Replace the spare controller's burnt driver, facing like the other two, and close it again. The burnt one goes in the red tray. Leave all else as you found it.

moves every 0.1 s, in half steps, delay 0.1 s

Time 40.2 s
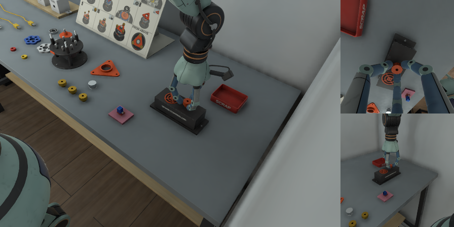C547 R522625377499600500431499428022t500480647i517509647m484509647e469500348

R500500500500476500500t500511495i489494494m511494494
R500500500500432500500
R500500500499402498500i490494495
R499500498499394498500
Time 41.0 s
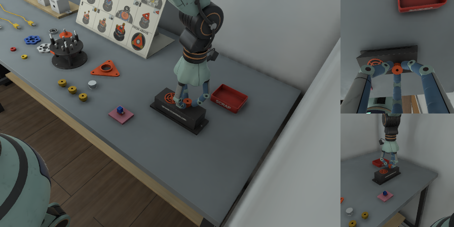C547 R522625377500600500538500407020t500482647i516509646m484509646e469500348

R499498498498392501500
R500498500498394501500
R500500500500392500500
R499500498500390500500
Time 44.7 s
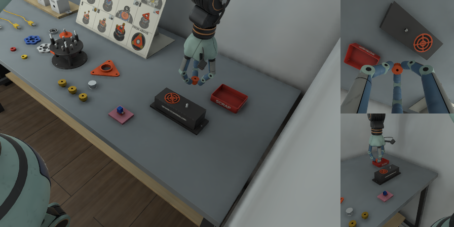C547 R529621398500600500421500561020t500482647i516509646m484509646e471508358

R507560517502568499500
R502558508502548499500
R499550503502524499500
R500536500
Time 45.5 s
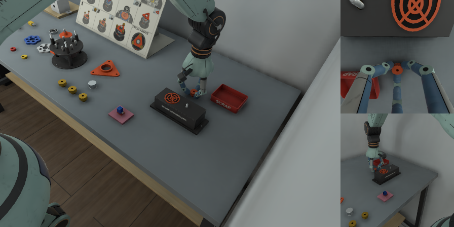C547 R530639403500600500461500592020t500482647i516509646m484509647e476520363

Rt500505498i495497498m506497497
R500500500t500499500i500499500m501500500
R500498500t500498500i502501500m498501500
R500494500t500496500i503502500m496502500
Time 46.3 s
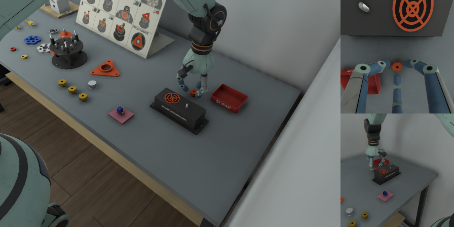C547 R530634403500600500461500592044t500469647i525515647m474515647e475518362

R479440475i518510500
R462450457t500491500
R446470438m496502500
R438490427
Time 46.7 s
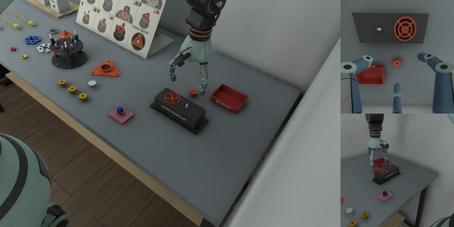C547 R526622398501600501461500592101t500441646i551529647m449529646e469506357

R440510431
R449524444
R471538466
R489546485
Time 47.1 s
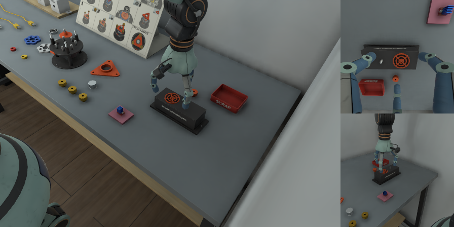C547 R513623383501600501461499592104t500440647i552530647m448530647e463496351

R498546497
R500534500
R498520501
hold
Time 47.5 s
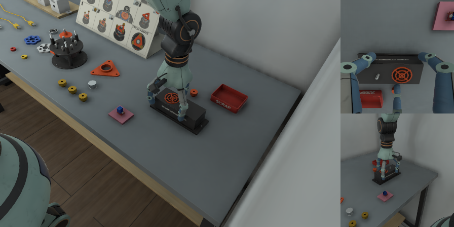C547 R511632381500600500461500592104t500440647i552530647m448530647e467500352

R500500500
hold
Rt500509500i496498500m505497500
Rt500515500i490495500m511494500
Rt500512500i490495500m511494500
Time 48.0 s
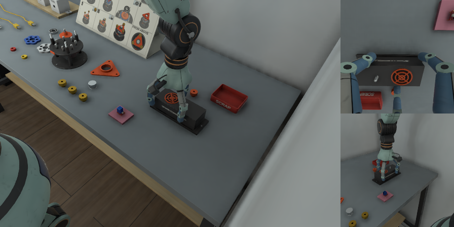C547 R511633381500600500461500592101t500442647i551529647m449529647e467501353

Ri490494500m511494500
Ri496497500m504498500
Rt500503500i496497500m499500500
Rt500501500m502499500
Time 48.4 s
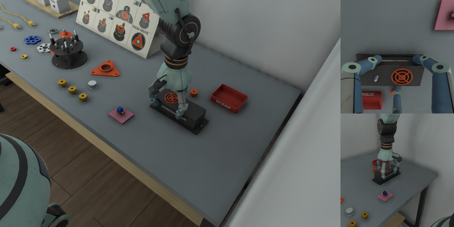C547 R511633381500600500461500592078t500453647i541523647m458524647e467501353

Rt500505499i493497499m508496499
R500498500t500505499i493497499m509495499
R500484500t500506499i493496499m510494499
R500468500
R500450500i494498499
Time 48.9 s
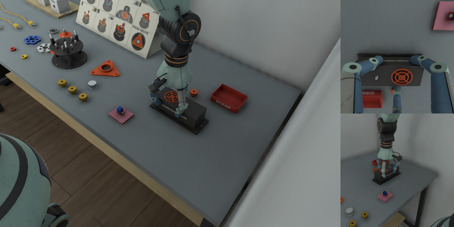C547 R511630381500600500461500592073t500456646i537520647m459524647e466500352

R499440498
R498438497i494500499
R494444490
R483458466
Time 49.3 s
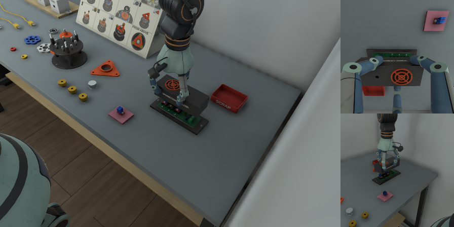C547 R511618381500600501461500592072t500456646i537519646m459524647e461493348

R472472442
R463488427
R460502417
R463524427498500501500
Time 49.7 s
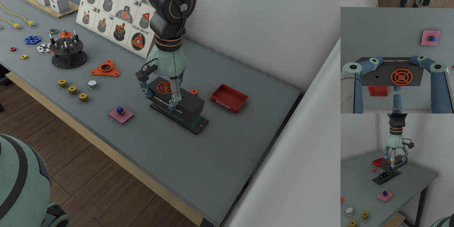C547 R504613367500600501461499592072t500456646i537519646m459524647e454485341

R472544442
R483564466
R494574485
R497568495
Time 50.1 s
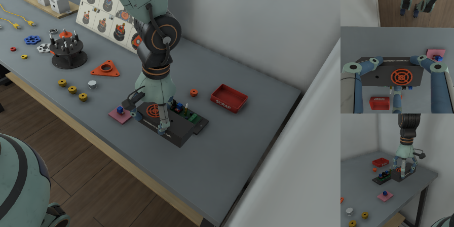C547 R499624357500600500461500592072t500456646i537519646m459524647e456486338

R499554498
R500534500
R501518502i493501499
R498508501
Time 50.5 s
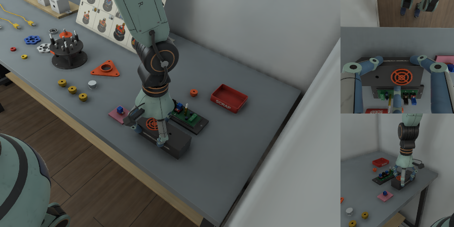C547 R499634356500600500461500592072t500456646i537519646m459524647e464493341

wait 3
R500500500t500502500i497500500m505498500
Rt500499500i500500501m500500501
R500498500t500498500i502501500m498501500
R500494500t500496500i504502500m497502500
R500482500t500490500i510507499m493504499
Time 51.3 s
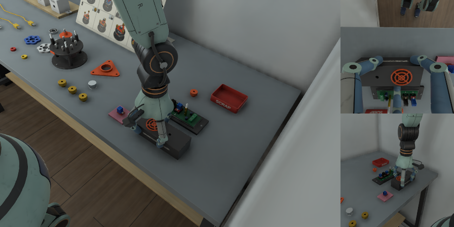C547 R499634356500600500461500592075t500455646i537520647m457525647e465493342

R500468500
R500464500t500495500i506505500m499501500
R500468500
R500482500
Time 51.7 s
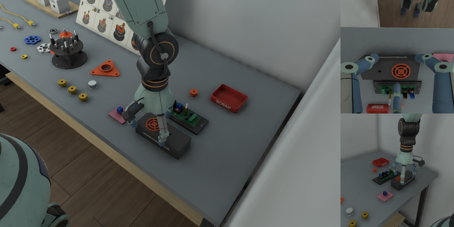C547 R499629356500600500461500592092t500446646i546526646m451528646e461489340

hold
hold
R505486509t500506500i495497500m505497500
R509472520t500512500i489494500m510494500
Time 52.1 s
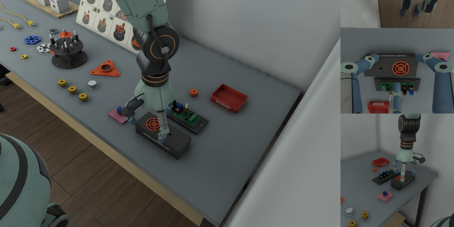C547 R499626356500600500461500592092t500446646i547527647m453527647e459488339

R515472535t500512500m510494500
R523482549t500512500i489494500m510494500
R527492556t500512500i489494500m511494500
R528496558t500512500i489494500m511494500
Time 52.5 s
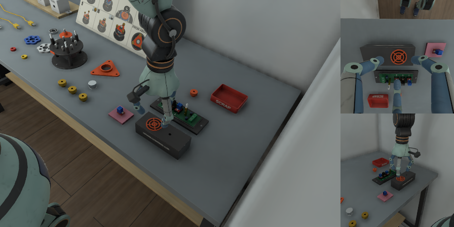C547 R502621364500600500461500592067t500460646i536521647m463521647e457487341

R528498558t500512500i489494500m511494500
R528500558t500507500m508496500
R527504556t500504499i495497498m506497498
R527506556t500503500i496498500m504497500
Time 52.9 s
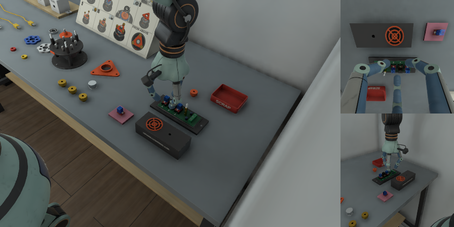C547 R508621376500600500461500592038t500474646i524514647m476514647e460492347

R520510544t500502499i497498499m503498499
R515512531t500505499i494497498m506496498
R507508517t500501500i499499500m502499500
Rt500503500i496498499m504498499
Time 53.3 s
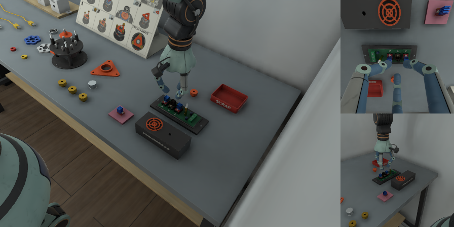C547 R513623386500600500461500592028t500478646i519511645m481511646e463497352

Rt500499501i501500501m500500501
Ri501501501m498501501
Rt500498501
hold
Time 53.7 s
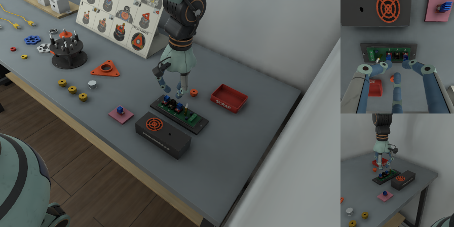C547 R513623387500600500461500592026t500478646i518511646m482510646e464498353

hold
R496514493500502500500
R493528488
R494534490500502500500
R495534496
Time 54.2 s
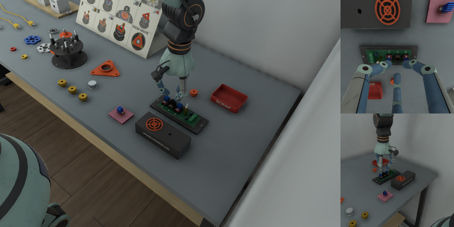C547 R513626385500600500462500592028t500478647i519511646m481511646e465498353

R497532499
R500524500
R500514500
hold
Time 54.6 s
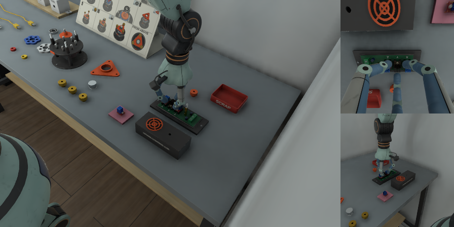C547 R512633385500600500462500593028t500478647i519511646m481511646e467502354

hold
Rt500505500i497498500m504498500
hold
Rt500506500i496498500m504498500
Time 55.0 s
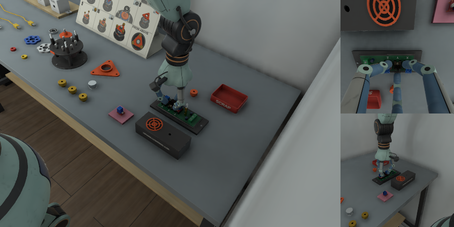C547 R512633385500600500462500593025t500479647i518510646m482510647e467502355

Rt500506500i496498500m504498500
Rt500506500i496498500m504498500
Rt500506500i496498500m501500500
Rt500506499i496498500m500500499
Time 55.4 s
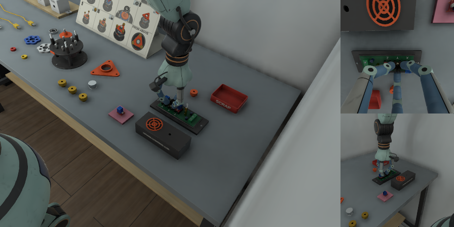C547 R512633385500600500462500593015t500486647i514508647m485509647e467502355

Rt500501499i495498500
Ri495497500
Rt500506497i495497497m506496497
Rt500510496i492495495m510494496
Rt500511496i491495494m511494496
Rm510494496
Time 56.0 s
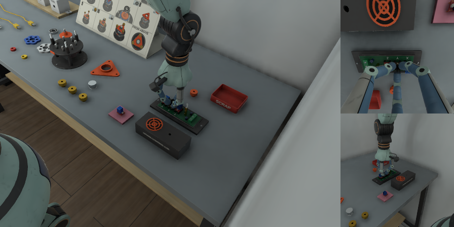C547 R512633385500600500462500593011t500488647i511506647m486508646e467502355

R501498502t500510495i489495493m511493494
Rt500511494i488494492m512492493
R501496502t500512494i487493492m513491493
R501492502
R501490502
R501488502m513491492
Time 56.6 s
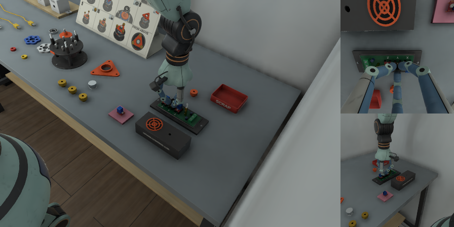C547 R512632385500600500462500593010t500489647i511505646m486509647e467502354

R500490500t500509495i491498495m511492493
R500492500t500505498i494502498
hold
R500498500
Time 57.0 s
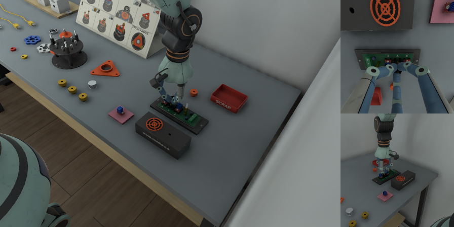C547 R512630385500600500462500593007t500492646i509504645m485507646e466500354

Ri492500497m512494494
hold
R500492500t500503498i493501498m510496496
R500476500t500502498i494502498m509497496
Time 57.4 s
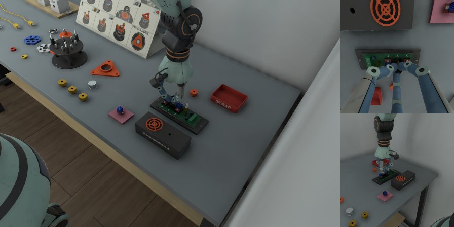C547 R512630385500600500462500593007t500493646i509504645m485507646e466500354

R505460501t500501499i495502498m508497496
R519450505
R544454512t499500500i495501498m508498496
R574466520i495501499
